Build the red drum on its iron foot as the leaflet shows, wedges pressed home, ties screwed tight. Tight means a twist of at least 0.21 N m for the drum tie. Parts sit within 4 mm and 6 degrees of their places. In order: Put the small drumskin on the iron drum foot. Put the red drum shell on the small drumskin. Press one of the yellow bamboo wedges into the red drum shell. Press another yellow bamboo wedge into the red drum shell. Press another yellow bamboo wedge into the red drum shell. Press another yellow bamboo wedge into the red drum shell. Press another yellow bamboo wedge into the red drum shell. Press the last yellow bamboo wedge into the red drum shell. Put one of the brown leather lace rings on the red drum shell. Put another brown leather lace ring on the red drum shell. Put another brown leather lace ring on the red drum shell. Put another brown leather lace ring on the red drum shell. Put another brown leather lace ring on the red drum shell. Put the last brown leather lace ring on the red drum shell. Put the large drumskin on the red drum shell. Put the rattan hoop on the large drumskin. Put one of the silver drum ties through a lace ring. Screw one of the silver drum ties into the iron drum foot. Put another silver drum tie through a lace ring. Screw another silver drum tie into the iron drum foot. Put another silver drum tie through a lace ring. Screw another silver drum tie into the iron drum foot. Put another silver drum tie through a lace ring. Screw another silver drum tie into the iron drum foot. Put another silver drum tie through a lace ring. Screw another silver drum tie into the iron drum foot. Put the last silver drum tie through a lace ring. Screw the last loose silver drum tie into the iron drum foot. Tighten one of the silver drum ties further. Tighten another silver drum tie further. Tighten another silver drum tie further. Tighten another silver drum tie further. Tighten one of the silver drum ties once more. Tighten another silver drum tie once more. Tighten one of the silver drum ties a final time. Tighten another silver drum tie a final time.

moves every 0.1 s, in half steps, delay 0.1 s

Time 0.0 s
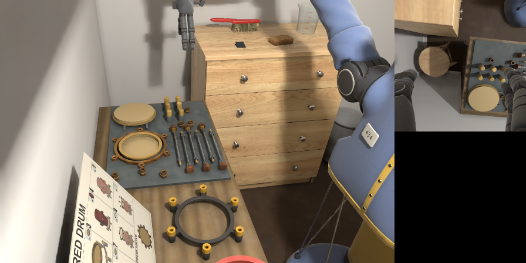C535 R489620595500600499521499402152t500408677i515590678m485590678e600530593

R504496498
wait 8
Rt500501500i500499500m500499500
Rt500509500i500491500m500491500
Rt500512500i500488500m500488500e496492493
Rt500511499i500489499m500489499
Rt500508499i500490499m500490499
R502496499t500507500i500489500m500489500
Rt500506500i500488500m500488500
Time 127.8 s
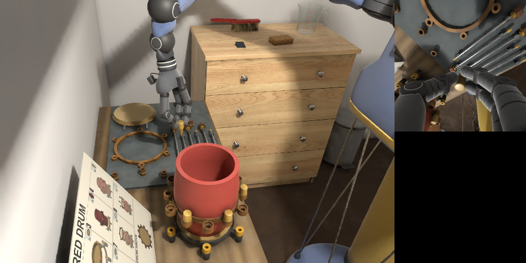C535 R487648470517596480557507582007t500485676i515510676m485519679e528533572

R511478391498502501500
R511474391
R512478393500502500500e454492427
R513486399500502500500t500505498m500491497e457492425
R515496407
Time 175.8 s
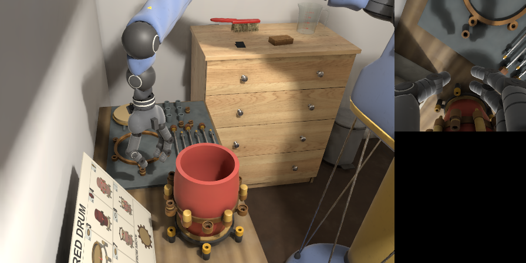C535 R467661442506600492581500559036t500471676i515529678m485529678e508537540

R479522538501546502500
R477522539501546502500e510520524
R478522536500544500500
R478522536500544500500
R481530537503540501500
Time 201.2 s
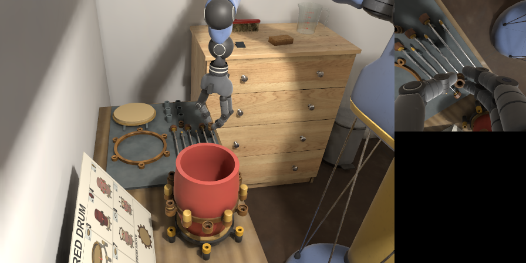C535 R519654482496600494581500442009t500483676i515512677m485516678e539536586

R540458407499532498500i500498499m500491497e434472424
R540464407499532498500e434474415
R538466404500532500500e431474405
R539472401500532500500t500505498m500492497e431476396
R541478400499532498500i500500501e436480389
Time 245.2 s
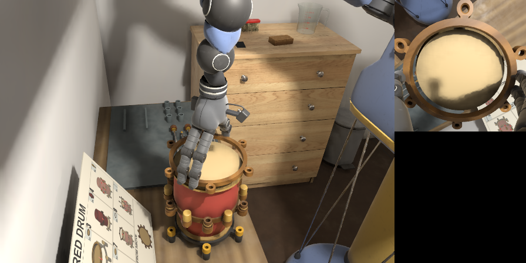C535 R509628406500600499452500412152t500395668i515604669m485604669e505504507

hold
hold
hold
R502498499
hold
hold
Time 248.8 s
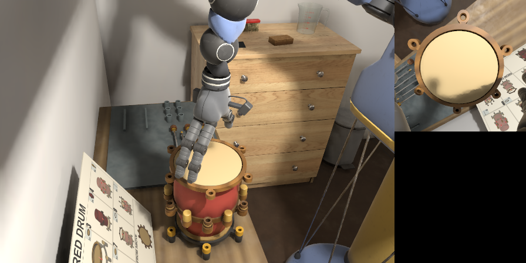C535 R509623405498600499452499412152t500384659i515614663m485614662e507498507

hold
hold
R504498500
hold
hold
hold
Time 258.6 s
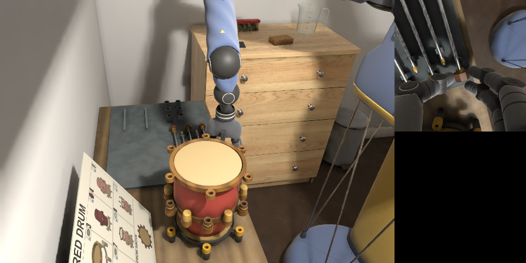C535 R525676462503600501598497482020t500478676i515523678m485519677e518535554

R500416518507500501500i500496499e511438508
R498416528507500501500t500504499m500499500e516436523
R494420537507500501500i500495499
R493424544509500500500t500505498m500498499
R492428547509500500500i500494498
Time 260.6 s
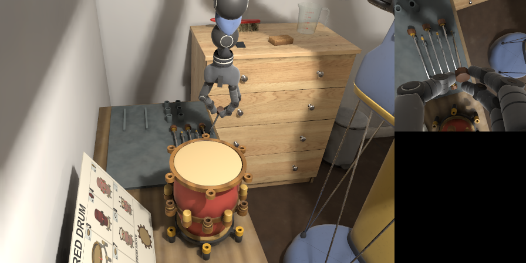C535 R522640483502599511598500482014t500481676i515523679m485513676e529508570

R499428489498504501500
R494418479498508501500e517458507
R487410462496514500500e515456499
R483406448493518499500e516450492
R481404445490522498500e524432485
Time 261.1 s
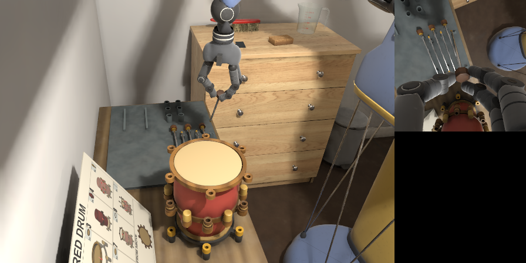C535 R519618475502600506596499473014t500482676i515523679m485513676e534496570

R481404445490522498500e526432489
R481404445489522501500e520452492
R481406445489520501500e514468493
R481406445489520501500e515464490
R481406445489522501500e527442482
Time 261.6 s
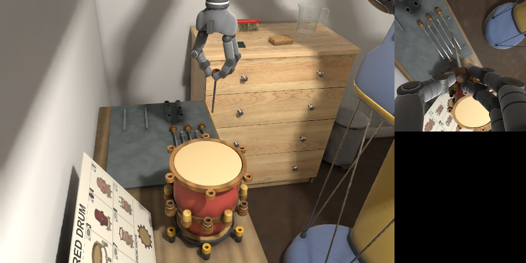C535 R513593461503600496589496454014t500482676i515523679m485513676e539481566

R482404442490522503500e528440479
R482406439490524503500e519460481
R478414435488526504500e509478482
R474424428487528505500i500482494m500498500e500486478
R471438418486532507500e493492468
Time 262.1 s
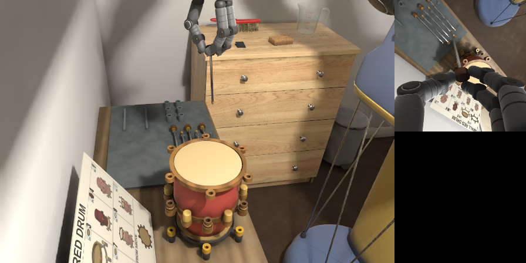C535 R506570444498599486576492436014t500482676i515523679m485513676e544470559

R470452410484536508500e487498462
R469468404485538510500e482504455
R469482404484538513500e476508449
R470494403484538513500e475512443
R469498404485538514500e476510436
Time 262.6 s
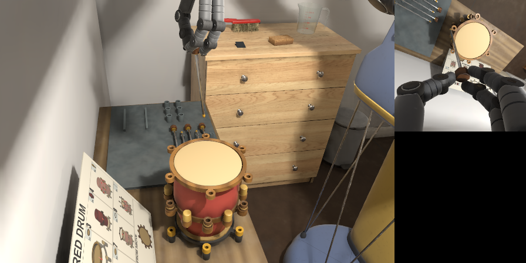C535 R496563419483596476550488414014t500482676i515523679m485513676e539469544

R470500403488538515500e479508423
R470502403488538515500e481506415
R471510405489538517500e484508407
R473518413490536516500e486510406
R485534445494522510500e484520438
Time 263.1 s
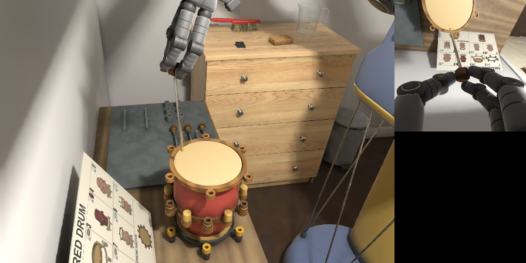C535 R486565394463590477519483403014t500482676i515523679m485513676e535470519

R497542481e483524480
R501528502
R504508503499500503500i500481493
R506500499
hold
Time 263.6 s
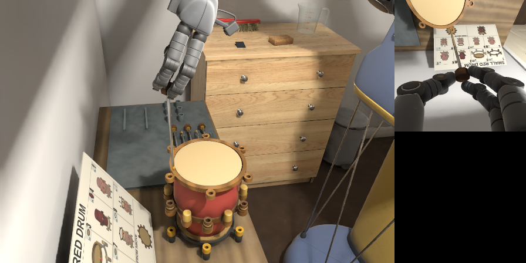C535 R486571392461589477516483403014t500482676i515523679m485513676e533472516

hold
hold
R501500502496500502500
R502500504495500503500
R502500504493500504500
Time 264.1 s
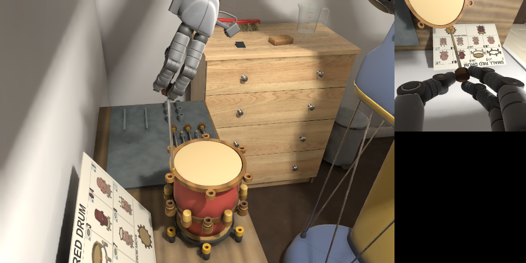C535 R485571392460588476517481403014t500482676i515523679m485513676e533473518

R502500504493500504500
R503506501
R504512498
R503516496
R504518498
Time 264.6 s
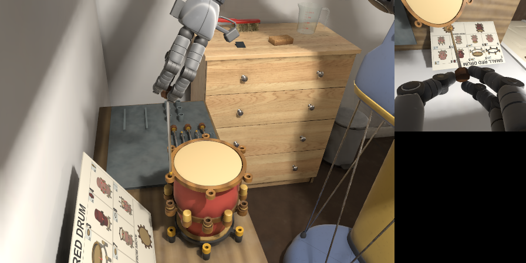C535 R485574393458587473517478404014t500482676i515523679m485513676e531475520

R504526498m500499500
R504536498
R502554499e483530497
R502568499499500503500e480536497
R504572498e477544494
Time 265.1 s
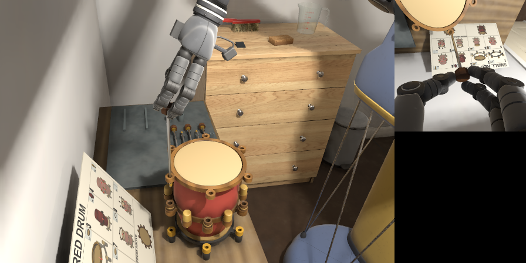C535 R485587393458587473517478404014t500482676i515523679m485513677e528482519

R504566498e478544493
R504560500e481540494
R504558500e482538496
R504560498e481542494
R504570498e478548493
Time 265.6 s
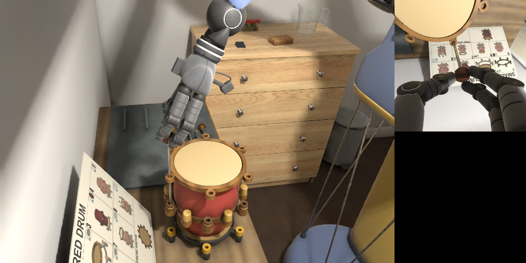C535 R485605393457586473517478404014t500482676i515523679m485513677e523491517

R502574499e478552493
R502570499e480550492
R502558499e484542495
R504542500e489530497
R504528500i500480492
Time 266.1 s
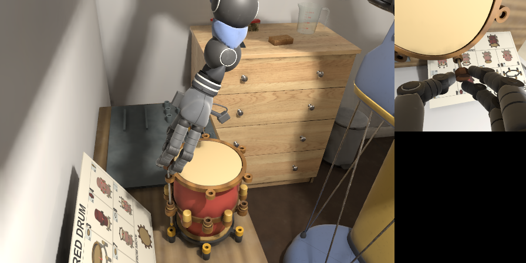C535 R485622393457586473517478404014t500482676i515523679m485513677e519502514

R504518498
R502512499
R502508499
R502502499499500498500i500482493m500495497
R502502499
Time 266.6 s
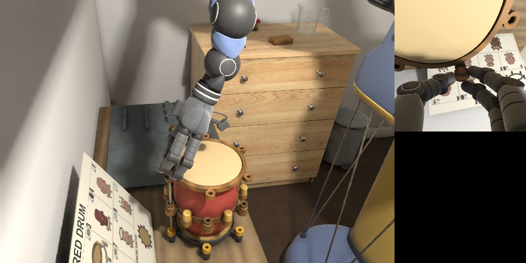C535 R485626393458586473517478404013t500481676i515523678m485512676e518504514

hold
Ri500480492m500499499
Rt500509496i500485494m500499500
Rt500503499i500495498m500500501
Rt500499500i500501500m500501500
Rt500498500i500502500m500502500
Rt500497500i500503500m500504500
Rt500496500i500504500m500505500
Rt500490500i500507500m500516502
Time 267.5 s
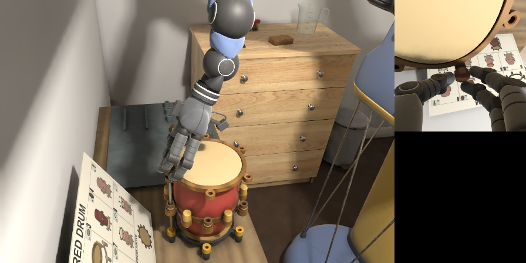C535 R485626393458586473517478404020t500478676i515527678m485513675e518505515

Rt500492501i500504500m500519503
Ri500501500
Rm500506502
R502496499503496501500t500499500m500500501
R501496497516478496500
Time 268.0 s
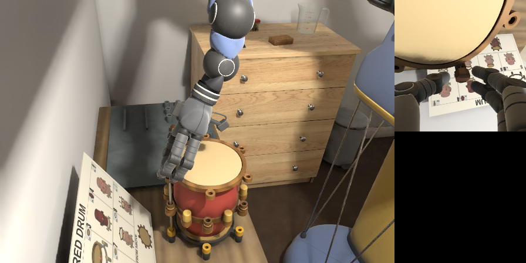C535 R485626393458587473518478404038t500470677i515530678m485530678e518504515

R502494495529458492500
R501494493537438492500e513468460
R501494493540422495500
R501492493538414496500
R500492496535412493500e518466443
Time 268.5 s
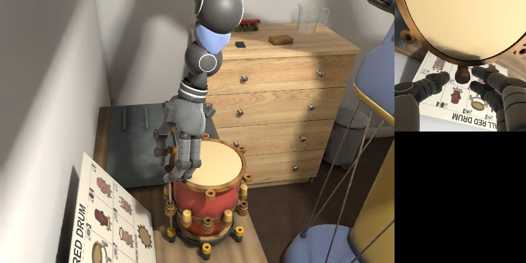C535 R485625392476595482570504429038t500469676i515530678m485529678e522496504

R501496497534410492500e521466435
R500494496529410490500
R499496494525410487500e523478430
R497494495520406487500
R499494494516404487500
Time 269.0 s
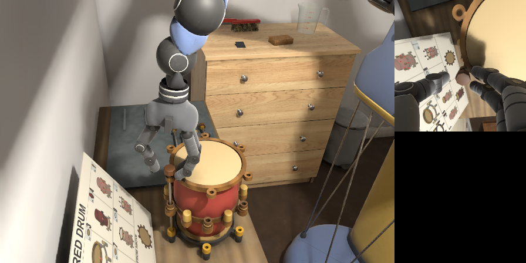C535 R485625392496600495600504508038t500469676i515530678m485529678e528487487

R502496495512402492500e529476434
R502496495505396497500
R504496495502390499500
R504496495500390500500e534470456
R504498495499390503500
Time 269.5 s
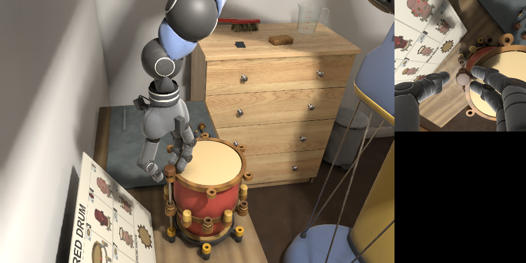C535 R485625391502600500549500587038t500469676i515530678m485529678e537478474

R505498497498390501500
R506498499500394500500
R506498499500398500500e522486468
R505496497498402501500e510496484
R504498500498404501500e498504496
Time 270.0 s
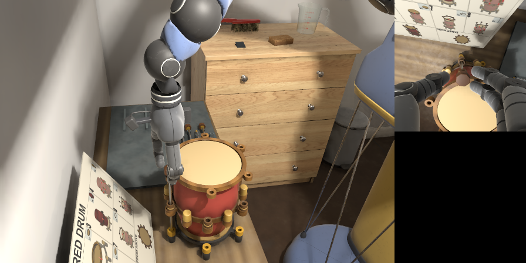C535 R486625390501600500455501589038t500469676i515530678m485529678e544471465

R504498503500404500500e496506500
R504496503501404502500e496506500
R504496500501404502500e496506500
R506498499500416500500e496506500
R504498500500432500500e496506500
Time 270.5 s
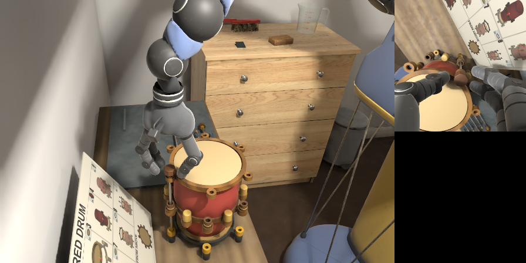C535 R486624391500600499403500523038t500469676i515530678m485529678e545470466

R503498501500456500500
R502496499500482500500
hold
R504498498
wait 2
Rt500505500i500495500m500495500
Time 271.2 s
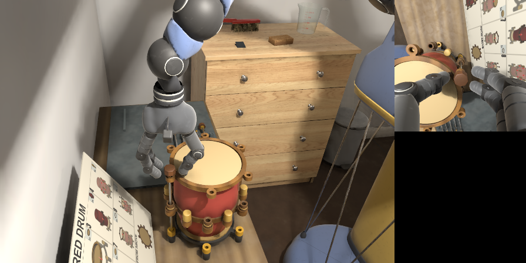C535 R486625391500600499400500503038t500469676i515530678m485529678e545470466

Rt500512500i500488500m500488500e488514506
Ri500488500m500488500
Rt500501500i500498500m500498500e487514505
Rt500503498i500498498m500497498
Rt500507497i500496498m500494497
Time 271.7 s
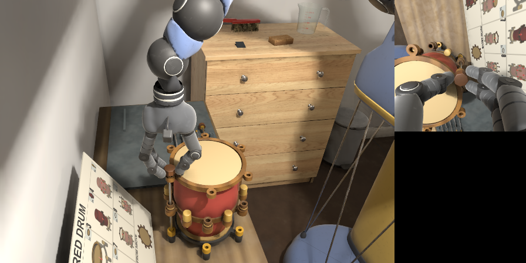C535 R486624391500600499400500503021t500477676i515520678m485521678e543471468

R504498498500504500500t500510496i500494497m500493497
R503498496500524500500t500509497i500495499m500493498
R503498496500548500500t500509497i500496499m500492498
R500498496500576500500t500509497i500496499
R500498496500598500500t500509497m500491497
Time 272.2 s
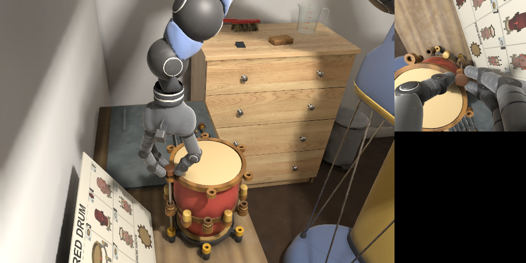C535 R486625391500600499407501536016t500479676i515517677m485520678e540474471

R500498496500606500500t500510497i500495499m500490497
R500500496500608500500
R500500496500608500500
R498500496500608500500
R498500496500608500500
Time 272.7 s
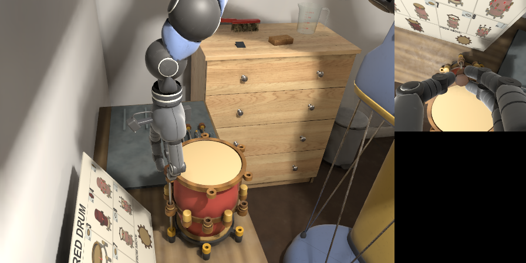C535 R486625391501600499480501598016t500480676i515517677m485521678e530485480

R498500496500608500500e472550519
R499500498500608500500
R499500498500606500500
R499500498499608498500
R499500498500608500500e478548518
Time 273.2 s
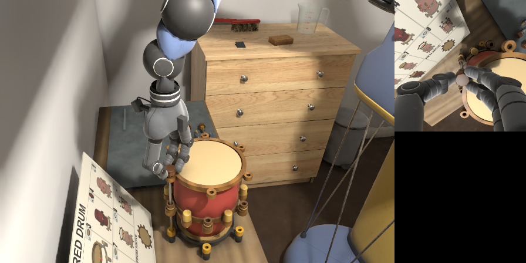C535 R485625391501600499571500570016t500481676i515517677m485521678e523497487

R502500499500606500500t500507497i500493497m500488496
R502500499500602500500
R502500499500602500500e482544514
R502500499500602500500
R504498498500602500500
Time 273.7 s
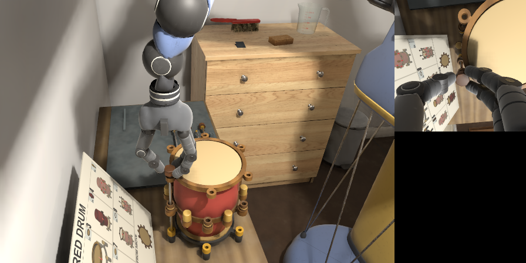C535 R485625392502600498598498482016t500481676i515517677m485521678e519507493

R504498498500602500500e488540511
R503498496500602500500
R503498496500600500500
R503498496500598500500e492532502
R503498496500598500500
